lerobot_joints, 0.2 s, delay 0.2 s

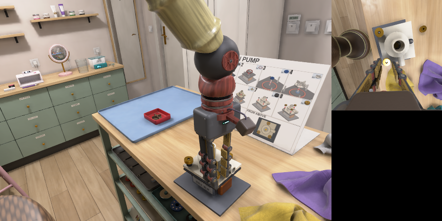R joints 14 11 34 98 0 36 -95, 532 -126 101, 1 0 -100, 99 -17 1, 32. Torso joints 255. Camera 209 -385 466, 54 73 -42, 77 -63 -11
{"j1.pos": 14.2, "j2.pos": 10.8, "j3.pos": 34.0, "j4.pos": 98.1, "j5.pos": 0.0, "j6.pos": 36.5, "j7.pos": -94.6, "grip.pos": 25, "t1.pos": 255.0}

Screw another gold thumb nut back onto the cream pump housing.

{"j1.pos": 14.0, "j2.pos": 11.2, "j3.pos": 33.9, "j4.pos": 97.5, "j5.pos": 0.2, "j6.pos": 36.5, "j7.pos": -128.7, "grip.pos": 14, "t1.pos": 255.0}
